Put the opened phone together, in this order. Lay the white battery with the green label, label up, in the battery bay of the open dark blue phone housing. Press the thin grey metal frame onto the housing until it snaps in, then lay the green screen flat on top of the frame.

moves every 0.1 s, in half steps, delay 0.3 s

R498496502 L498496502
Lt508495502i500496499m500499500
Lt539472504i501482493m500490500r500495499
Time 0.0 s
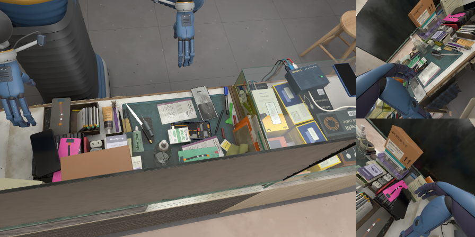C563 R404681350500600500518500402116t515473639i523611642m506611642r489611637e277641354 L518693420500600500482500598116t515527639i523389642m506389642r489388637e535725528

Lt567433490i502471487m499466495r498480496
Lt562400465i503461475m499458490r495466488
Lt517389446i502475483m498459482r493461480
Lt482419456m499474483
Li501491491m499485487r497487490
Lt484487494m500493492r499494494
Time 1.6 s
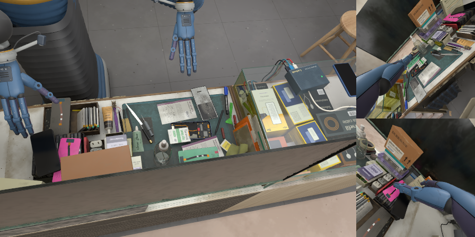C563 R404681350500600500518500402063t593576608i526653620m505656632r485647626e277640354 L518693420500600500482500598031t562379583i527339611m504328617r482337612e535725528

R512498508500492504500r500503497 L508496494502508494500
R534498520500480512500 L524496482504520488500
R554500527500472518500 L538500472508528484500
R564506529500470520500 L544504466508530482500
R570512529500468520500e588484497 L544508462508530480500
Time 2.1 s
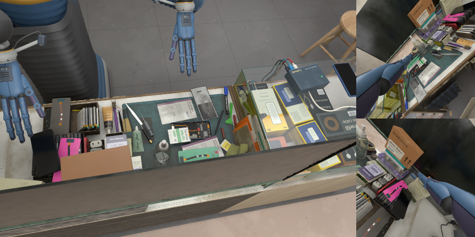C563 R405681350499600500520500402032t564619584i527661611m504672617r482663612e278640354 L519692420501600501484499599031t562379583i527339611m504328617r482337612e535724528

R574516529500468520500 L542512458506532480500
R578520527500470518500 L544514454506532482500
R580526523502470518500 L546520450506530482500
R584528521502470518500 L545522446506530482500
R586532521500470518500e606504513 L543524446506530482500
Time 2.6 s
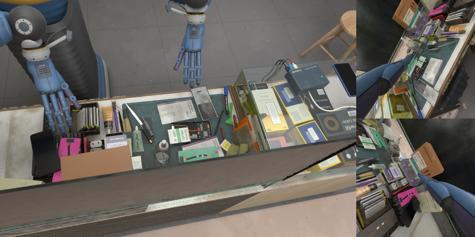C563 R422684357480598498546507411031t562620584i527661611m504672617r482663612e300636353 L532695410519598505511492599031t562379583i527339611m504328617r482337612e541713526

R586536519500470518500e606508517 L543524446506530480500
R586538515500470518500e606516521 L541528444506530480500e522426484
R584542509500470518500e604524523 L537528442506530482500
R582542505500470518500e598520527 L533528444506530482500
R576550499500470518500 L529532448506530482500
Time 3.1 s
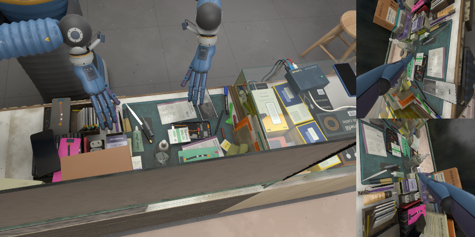C563 R445693362464593492566519427031t562620584i527661611m504672617r482663612e326637355 L545702395536593504537481591031t562379583i527339611m504328617r482337612e547698523

R570548495500470516500 L528532452506530482500
R564544489500472516500e580544527 L526526456506530482500e510344468
R558548485500470516500e576568527 L520526458506530484500e498348456
R554552479500470518500e572568529 L514530460506530484500
R548556472500470518500e564574529 L510528464506530482500
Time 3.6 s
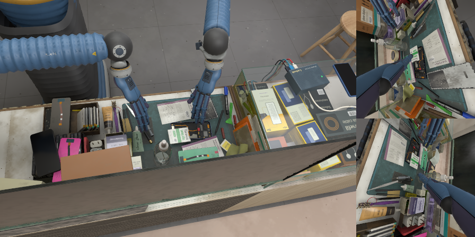C563 R466705362451585481579533448031t562620584i527661611m504672617r482663612e351643362 L556711380552585499556467576031t562379583i527339611m504328617r482337612e552668517

R534542474498474514500e548568524 L504522474504526486500
R514520486 L498508486502514494500
L496496498500504498500
hold
R496496502500500500500
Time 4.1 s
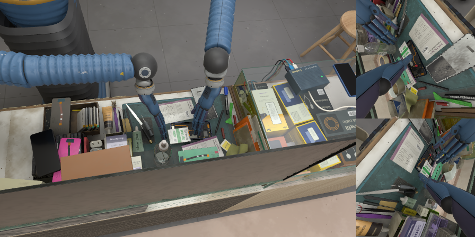C563 R480719355444577468583547470031t562620584i527661611m504672617r482663612e367659368 L561719369563577489567453557031t562379583i527339611m504328617r482337612e551640505

R498498502
hold
hold
hold
R496494502 L496492504
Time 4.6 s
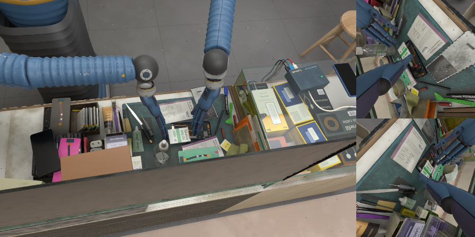C563 R480719354444576467583548471031t562620584i527661611m504672617r482663612e367660368 L561719368564576487568453556031t562379583i527339611m504328617r482337612e551640505

R496492502 L494490504
L496492504
hold
hold
hold
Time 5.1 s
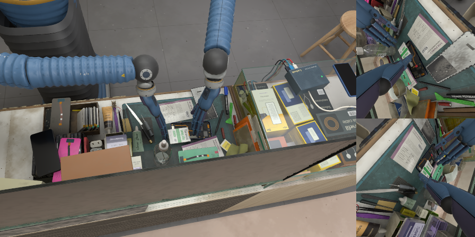C563 R480719354445576467583548471031t562620584i527661611m504672617r482663612e367660368 L561719369563576487568453556031t562379583i527339611m504328617r482337612e551640505

R498512502 L498512502
R500526504 L498526502
R502524502 L496526500
R502512502 L494512500
R504502502 L490502502
R506498504500498498500 L488496502
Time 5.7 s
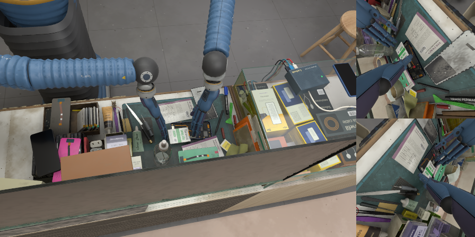C563 R481723354444576467583548471031t562620584i527661611m504672617r482663612e367662368 L561723369564576488568453556031t562379583i527339611m504328617r482337612e551640504

R506496504 L490494500
L492494500
R500496502i500500501 L494494502500502500500m500500501
hold
Ri500501499 Lm500498498
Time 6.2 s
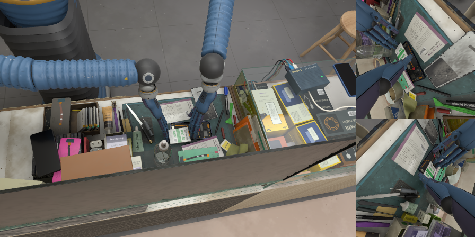C563 R482724355445576466583547471031t562620584i527660611m504671618r482663612e368663369 L559724368564576488568453556030t562379583i527340612m504329618r482337612e550639503

Rm501502498 L498496502
Li501498498
R500492504i501502498 L500490504i501498498m501498497
R506488510500500500500i501502498m501503497 L504486504500502500500i501498497
R520486526500506500500 L520488510500506500500m501497497
R534490540500510500500i501502498 L534492516500510502500m500498497
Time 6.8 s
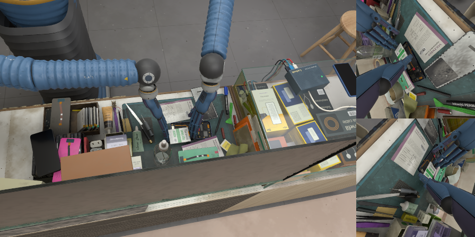C563 R482724355445577466583547471030t562620584i527660612m504671619r482663612e369663369 L559724368563576487568453556030t562379583i527340612m504329619r482337612e550639503

R538496544500510498500i501502498m501503496 L538496518500512502500m500497497
R530500536500508498500i501503497e546526534 L532496514500510500500
R514498520500506498500e530528524 L514496508500506500500i500498498
Ri500502496m500502496
Ri500502497m500502497 Li500498498m501497496
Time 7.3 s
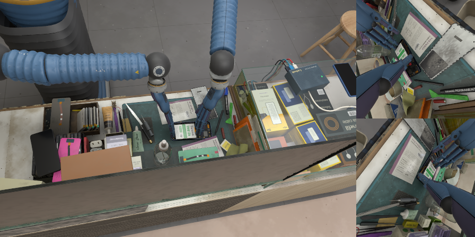C563 R489723362443576470581547465031t562620584i527661612m505672618r482663612e376663374 L567723371562576483572453551030t562379583i527340611m504329618r482337612e551646508

Ri500502496
Ri501504494m500502498
Ri500504495
Ri500502497m500502497 Li500501501
R498496502i500502497m500503497 L500496502500502500500
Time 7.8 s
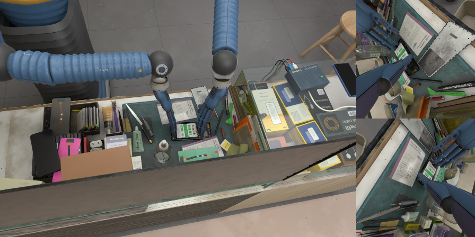C563 R490723364442577472580547464031t562620584i527660613m504672618r482663612e379666376 L568723371562576482572452550031t562379583i527338610m504328618r482337612e552647509

R498496504i500503497m500503497e514518510 L502498500500504500500
R498496504500498500500i500504496e512520510 L502498500500506500500m500497497
Rm500503497e514514510
Rm501503497 Lm500498497
hold
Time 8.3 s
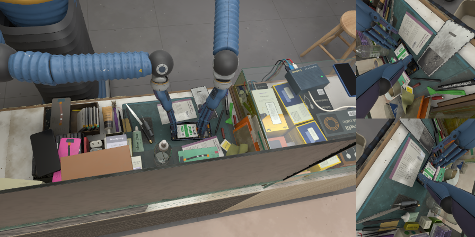C563 R491724364442577472580547464032t562620584i527662610m504672618r482663612e379667376 L569724370562576481573452549031t562379583i527339611m505327617r482337612e552646508

hold
Rm501502497
R498498502500500496500
R494506502500498490500m500502496 L496498504
R490514502500498482500m500503496 L496500504
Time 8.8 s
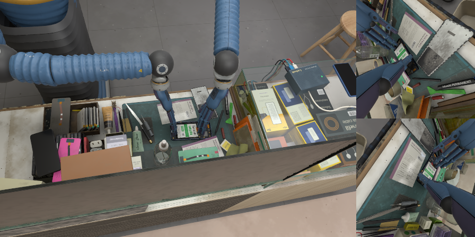C563 R491724364442576471580548464032t562620584i527662610m504673618r482663612e379668376 L569724370562576481574452548031t562379583i527339611m504328617r482337612e552647508

R488516502502500482500 L496500502m500498498
R490514502502500484500m500502497 L498498502
R490506502m501503497 L502498504
R486496500m501502498 L508492504
R480476500m500499502 L514474504m500501501
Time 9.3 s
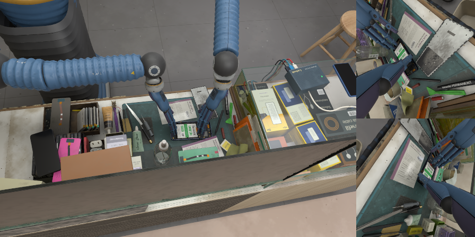C563 R489727364451582472585539465032t562620584i527662610m504673617r482663612e373672372 L569725370562576481574452548031t562379583i527339611m504328617r482337612e552647508

R478460500 L514458504m500502502
R484466500m499498502 L506464504
Rm500499501 L500482504
hold
hold
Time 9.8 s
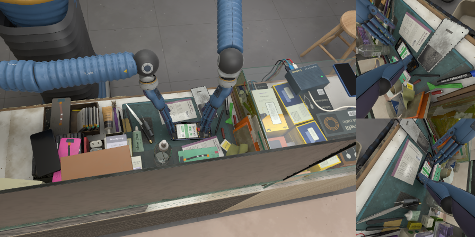C563 R486723364453584472586536465033t562620584i527662610m504673616r482663612e368671369 L572720371562576480574453548031t562379583i527339611m504327617r482337612e552648509

hold
R488478502 L506486492500514494500
R476460504e492482494 L514478480502528490500
R468454502e484478490 L514476478504534488500
R464460500e484480490 L514478480504536486500
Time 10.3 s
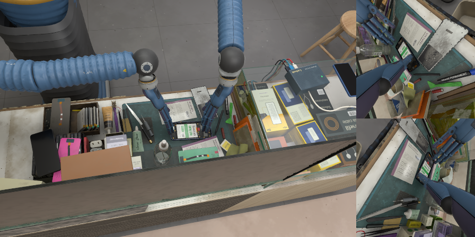C563 R485723364453584472586537465032t562620584i527662610m504673617r482663612e367671369 L573719370562576480574452547031t562379583i527339611m504328617r482337612e552648509

R462462500e478466488 L514478480502536486500
R460464500e478452488 L514480482502534486500
R456466498e470462486 L510482484504534486500
R452468498e470480486 L508482484504534486500
R448470497 L504484484504534488500
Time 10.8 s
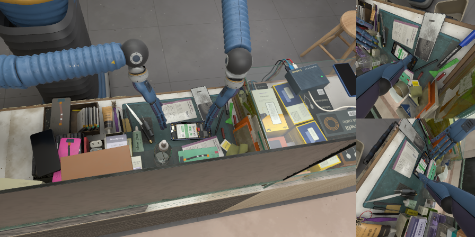C563 R477713364453584471586536465032t562620584i527662610m504673617r482663612e360663364 L577714363561570462579442520031t562379583i527339611m504328617r482337612e551641504

R446472499 L502484486502534486500
R444474497 L500486486502534486500
R444478497 L500488488504534486500
R442480495e458480486 L496488488504534486500
R440480495e452452488 L492490488504534488500
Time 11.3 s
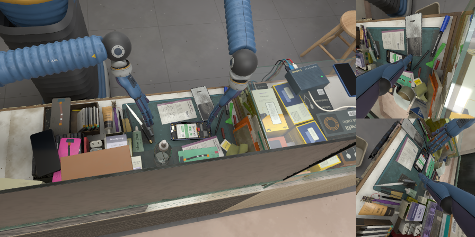C563 R464705363453584471586536465032t562620584i527662610m504673617r482663612e349656359 L579711357554564445573432494031t562379583i527339611m504328617r482337612e550637501

R438480493e454454490 L490492490504534488500
R438484493 L490492490502536486500
R438488493 L486494488502536486500
R438488493 L484496488504534486500
R438488493 L480498488504534486500
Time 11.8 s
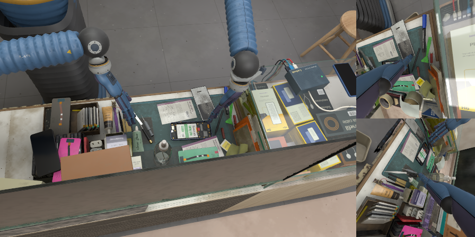C563 R448701361453584471586536465032t562620584i527662610m504673617r482663612e334648355 L577709353542560432558425469031t562379583i527339611m504328617r482337612e550636498

R440490493 L478498490504534486500
R440494493e450502492 L476500490504534488500
R444496493e454500494 L476502490502532488500
R466496496e478498498 L482500492502520492500
R488496500e500502500 L492496498
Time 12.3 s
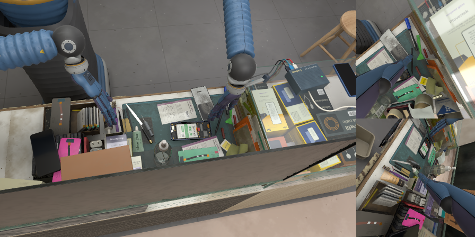C563 R432699359453584472586536465032t562620584i527662610m504673617r482663612e318648352 L572709349525558423535420451031t562379583i527339611m504328617r482337612e549635495

hold
hold
hold
hold
L496492502
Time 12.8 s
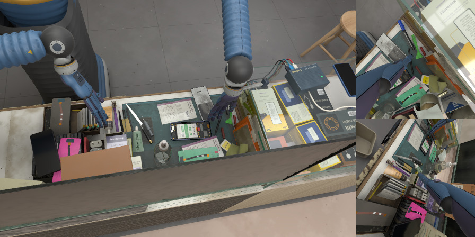C563 R427699358453584472586537465032t562620584i527662610m504672617r482663612e311647351 L569711347518558421525419446031t562379583i527339611m504328617r482337612e549633493

hold
hold
hold
L498506500
L498516502498500498500
L498516504
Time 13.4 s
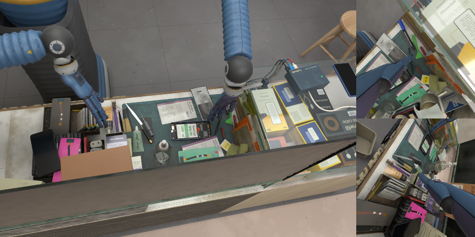C563 R427699358453584472586537465032t562620584i527662610m504672617r482663612e311647351 L569710347518558421525419447031t562379583i527339611m504328617r482337612e549633493

L496508506
L494500510
L492498516
L492496522m500499500
L492496528
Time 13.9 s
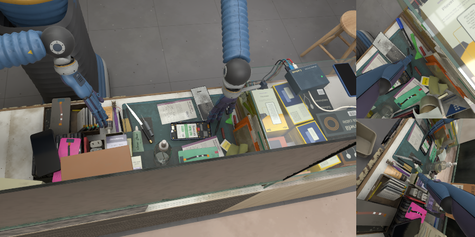C563 R427699358453584472586537465032t562620584i527662610m504672617r482663612e311647351 L569714347518557420525419447031t562379583i527339611m504328618r482337612e549635493

L490496530m500498498
L488496528
L490496526
L492494522m500497496
L494478512
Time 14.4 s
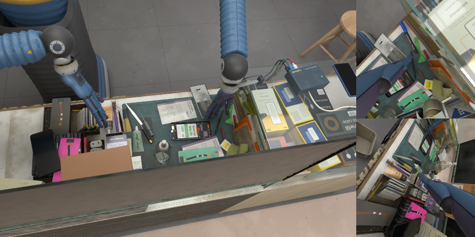C563 R427699358453584472586537465032t562620584i527662610m504672617r482663612e311647351 L567714353518558420525419447030t562379583i527339611m504330620r482337612e550639500

L496460502
L498466498m500500501
Lm500501501
hold
Lm500499498
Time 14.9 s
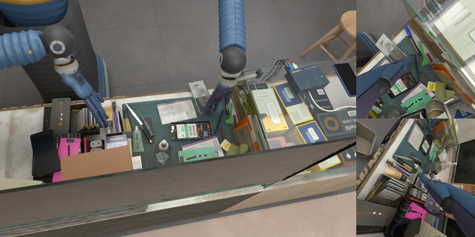C563 R427699358453584472586537465032t562620584i527662610m504672617r482663612e311647351 L566710356518557420525419447032t562379583i527339611m504327616r482337612e551643505

Lm500497496
Lm500497496
Lt504503501i500502503
Lt521519511i499513513m501505504r500503503
Lt529555532i498525520m501524515r503515513
Lt506591551i496542526m502539518r505531520
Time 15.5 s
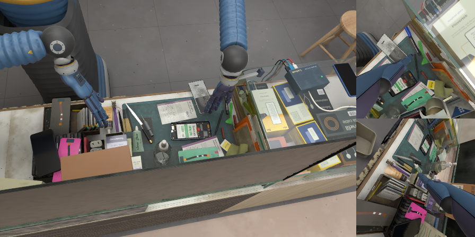C563 R427699358453584472586537465032t562620584i527662610m504672617r482663612e311647351 L566709356518557420525419447030t562379583i527339611m504330621r482337612e551642504

Lt455613548i497531517m501548512r506534517
Lt427595524i498523510r505532511
Lt448553504r503520505
Lt479523495m500505499r501512503
Lt491508497m500502500
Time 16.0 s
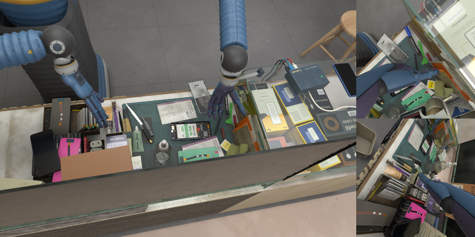C563 R427699358453584472586537465032t562620584i527662610m504672617r482663612e311647351 L566709356518557420525419447080t575471636i523379639m506373642r487367632e551642504

L496494504t492497501i500502500m500502500r500503500
L490496528t494490502i500505500m500505500r500505500
L481498558i500508500m500508500r500508500
L475502574500502498500t500491500i500510500m500510500r500509500
L473502574t499495502i500510500m500511500r500510500
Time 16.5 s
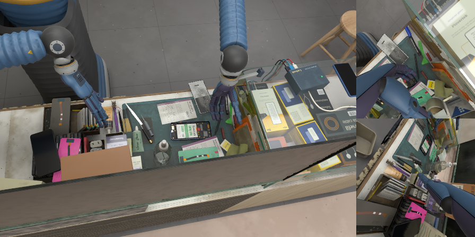C563 R427699358453584472586537465032t562620584i527662610m504672617r482663612e311647351 L566709356518557420525419447116t517525639i523389642m506389642r490389637e551642505

L471504572502500498500t500491500i500510500m500511500r500510500e488638550
L469506572t500489500i500510500m500511500r500511500e480616548
L469506574502498496500t500489500i500511500m500510500r500511500e476602548
L471506574i500511500m500511500r500511500
R498498502 L471512576i500511500m501511500r500511500
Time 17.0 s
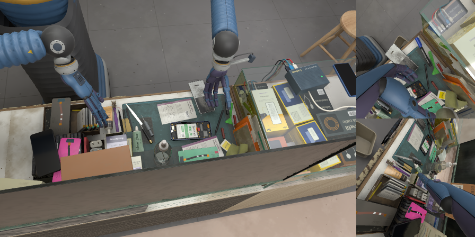C563 R427699358453584472586537465032t562620584i527662610m504672617r482663612e311647351 L560710373518558420523419447092t515511643i523404642m506404642r490403637e551677521

L471510574500500498500i500511500m501511500r500511500
L469514574t500495498i500511500m500511500r500511500
L469516572502500498500t500495500i500505500m500505500r500505500
L469518570502500498500t500493501i500504500m500504500r500503500e463548552
L469522568502500496500m500501500r500501500e467520564
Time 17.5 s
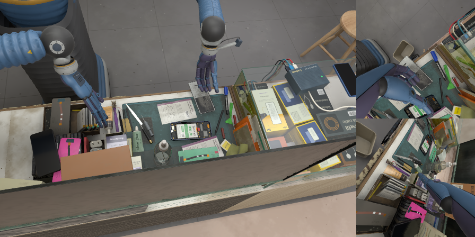C563 R427699358453584472586537465032t562620584i527662610m504672617r482663612e311647351 L553713393520558421522418446065t515501643i523421642m506421642r490421637e542704534

L471528566t500495501e465516568
L471532564502500498500t500496500
R498498502 L473542558502500498500t500496500e461516562
L474550550502500496500t500496501i500503500m500502500e465498566
L482560534502500496500t500499500i500499500m500499500e471500552
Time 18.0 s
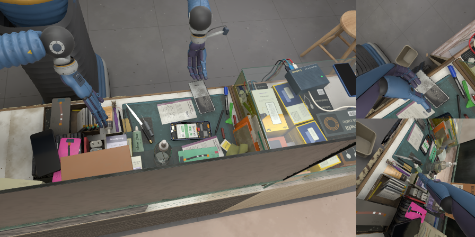C563 R426699358453584472586537465032t562620584i527662610m504672617r482663612e311647351 L545720412522558421520418446050t515493644i523429642m506428642r490427637e532716550

L490568514502500496500t500499500i500499500m500499500
L496550500m500499500
L498518500
hold
hold
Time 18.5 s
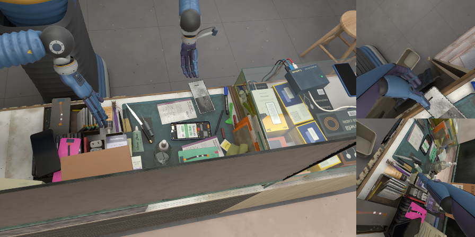C563 R426699358453584472586537465032t562620584i527662610m504672617r482663612e311647351 L540736422523558422517419444046t515489644i523429642m506428642r490428637e523719564

hold
hold
L498498500
R498496502 L498498498
hold
hold
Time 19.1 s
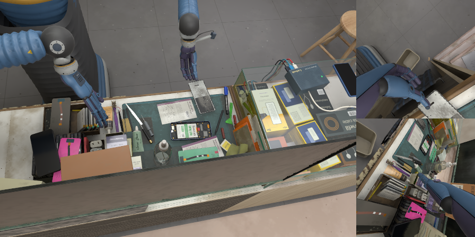C563 R427699358453584472586537465032t562620584i527662610m504672617r482663612e311647351 L540738422524558422517419444045t515488644i523429642m506428642r490428637e523719565

hold
L504496488t500498500i500503500m500503500r500502500
L508496474t500495500i500505500m500505500r500505500
L510496468i500505500m500505500
L508496468t500495500i500505500m500505500r500505500
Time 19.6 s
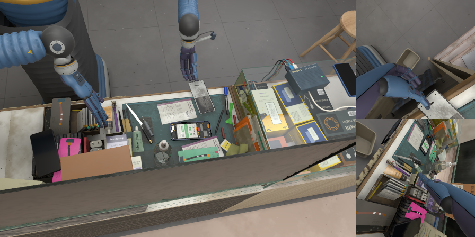C563 R427699358453584472586537465032t562620584i527662610m504672617r482663612e311647351 L540739422524558422517419444045t515488644i523429642m506428642r490428637e523719564

R496496502 L508496468t500495500i500505500m500505500r500505500
L508494472t500495500i500505500m500505500r500505500
L504496484t499495500i500505500m500505500r500505500
Lt499495500i500505500m500505500r500505500
Lt500495500i500505500m500505500r500505500
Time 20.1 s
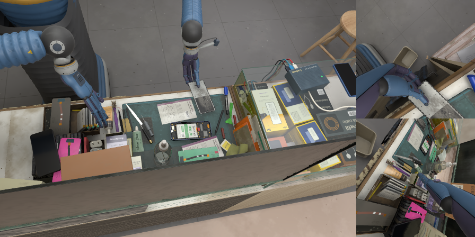C563 R426699358453584472586537465032t562620584i527662610m504672617r482663612e311647351 L543739413524559422517419444029t515480644i523437642m506436642r490435637e529715557

R498496502 Lt500495500i500505500m500505500r500505500
Lt500496500i500505500m500505500r500505500
Lt500496500i500505500m500505500r500505500
Lt500496500i500505500m500505500r500505500
Lt500501500i500505500m500505500r499500500
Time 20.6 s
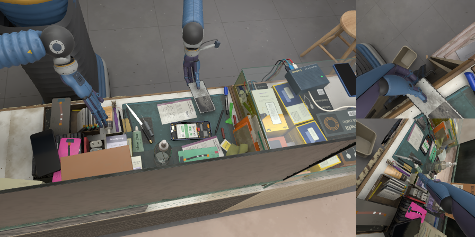C563 R426699358453584472586537465032t562620584i527662610m504672617r482663612e311647351 L543739411524558422517419444013t515473644i523445642m506444642r490443637e530714555

Li500505500m500505500r500499500
Li500503500m500502500r500501500
Lt501486499i499505497m500502498r500502499
Lt502472497i498510494m500504496r500504498
Lt503462494i497514491m499508495r500505498
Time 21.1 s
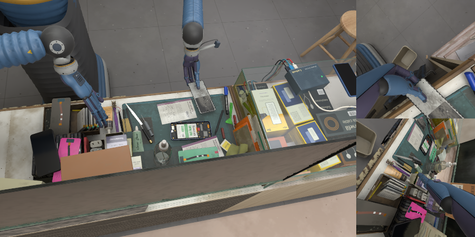C563 R426699358453584472586537465032t562620584i527662610m504672617r482663612e311647351 L543739411524558422517419444007t514474644i523452643m506452643r489446638e530714555

L498492502t503465495r500504499
L498476502500500500500t503464494i496516492m499510496
L498456502r501504498
L498444502r501504498
L496446500500498500500
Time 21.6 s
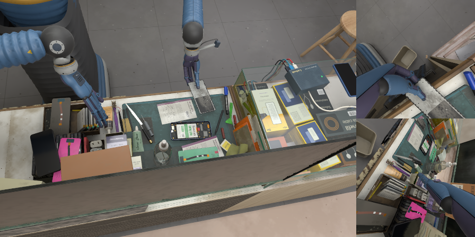C563 R426699358453584472586537465032t562620584i527662610m504672617r482663612e311647351 L543738411524558422517419445002t514469644i524453641m505452641r489448637e530714555

L492456492500486500500
L486468484500472500500
L480474472502464500500
L476478462500464500500
L472480454500464500500
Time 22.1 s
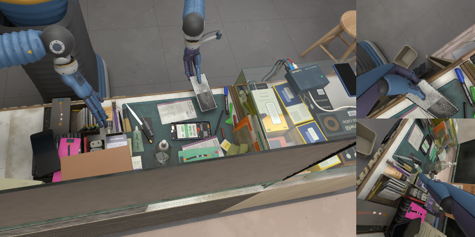C563 R426699358453584472586537465032t562620584i527662610m504672617r482663612e311647351 L543726410529558424521418446000t514468644i525454641m505453642r490450636e533711552

L469482448500464500500
L465484442500464500500
L463488438500466500500
L467488442500468500500
L471490448500472500500t504466494i494516492
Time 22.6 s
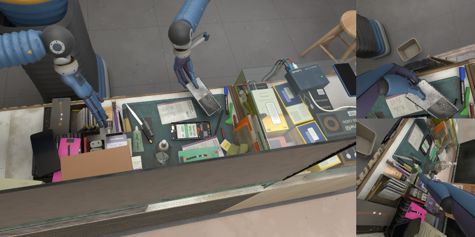C563 R427699358453584472586537465032t562620584i527662610m504672617r482663612e311647351 L538722399553558438538419456000t514468644i525454641m505453642r490450636e545695535

L474492450498474502500e505352402
L469494440498470502500e493368380
L465496432500468502500e483380366
L463500426500466502500e471396356
L467500428500466500500e463412362
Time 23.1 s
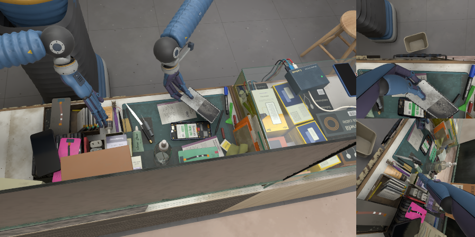C563 R426699358453584472586537465032t562620584i527662610m504672617r482663612e311647351 L531721385569558456549418469000t514468644i525454641m505453642r490450636e552653509

L469500432500466500500e455424368
L473502436498464500500
L479504440498464500500
L485506444500464502500
L490510452500464502500
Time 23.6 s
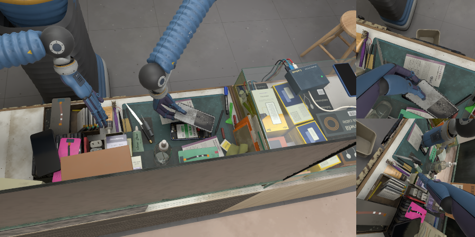C563 R426699358453584472586537465032t562620584i527662610m504672617r482663612e311647351 L523722366579558481556418486000t514468644i525454641m505453642r490450636e544626473

L494510462498468500500t505466494
L498504478498482500500
hold
hold
hold
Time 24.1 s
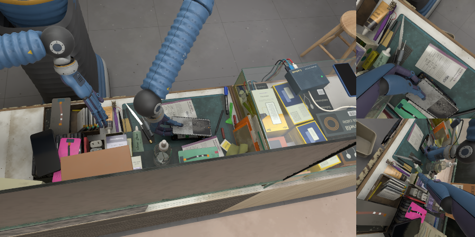C563 R427699358453584472586537465032t562620584i527662610m504672617r482663612e311647351 L520725355581558507558419505000t515468644i525454641m505453642r490450636e534620450

Li494517491r500502499
hold
L498496502500500498500
L498494504t504465494i490517491
hold
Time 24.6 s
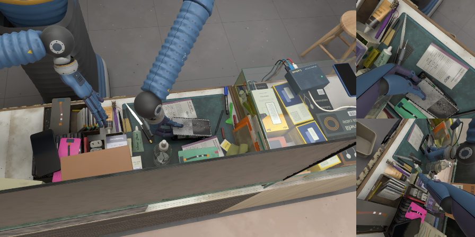C563 R426699358453584472586537465032t562620584i527662610m504672617r482663612e311647351 L520725354581558507558419505000t515468644i527455641m505453642r490449637e533620449

hold
hold
L496510504490500500500
L496524504480498498500t505465494i491518490
L496522504484498498500
